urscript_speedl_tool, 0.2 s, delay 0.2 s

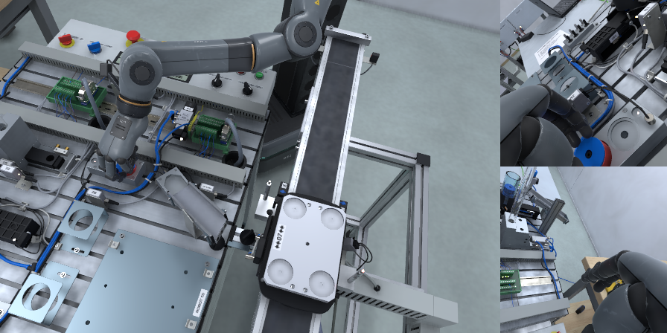R -337 380 815, 0 100 0, -87 0 -49, 96, tips 17 -13 122, 29 106 124, 6 107 125, -18 107 121. L -220 670 403, 1 100 1, 42 -1 91, 33, tips 17 -22 123, 26 -71 124, 6 -71 125, -13 -41 61. Camera 1514, 7 85 52, 100 -8 0

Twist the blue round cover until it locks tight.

speedl(in_tool([0.000, 0.000, 0.000, 0.00, 0.00, 0.00]), a=5) # right
rq_move(0) # right
set_thumb([0.000, 0.000, 0.000]) # right
set_index([0.000, 0.000, 0.000]) # right
set_middle([0.000, 0.000, 0.000]) # right
set_ring([0.000, 0.000, 0.000]) # right
speedl(in_tool([0.000, 0.000, 0.000, 0.00, 0.00, 0.00]), a=5) # left
rq_move(214) # left
set_thumb([0.000, 0.000, 0.000]) # left
set_index([0.000, 0.000, 0.000]) # left
set_middle([0.000, 0.006, -0.002]) # left
set_ring([0.000, 0.000, 0.000]) # left
